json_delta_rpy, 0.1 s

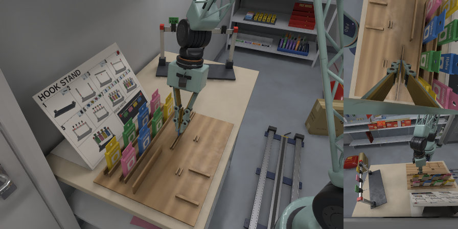R 537 -203 906, 0 21 -98, 100 0 0, 3. Base. Camera 293 427 1529, 31 -70 -64, -91 -42 1

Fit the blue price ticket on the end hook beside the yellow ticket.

{"arm": {"grip": 0.00}}
